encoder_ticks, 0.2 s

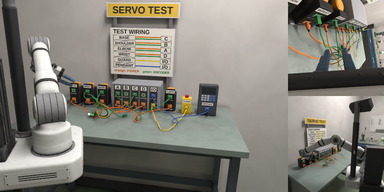R joints -103 55 64 -59 86 49, 105 676 202, 87 1 -49, 46 -32 83, 28. Torso joints 535. Base. Camera 198 -933 557, 23 94 -27, 97 -23 2
882,2670,2777,1378,3025,2609,28,535,0,0,2048

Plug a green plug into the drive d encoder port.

912,2586,2819,1528,2975,2656,28,535,0,0,2048
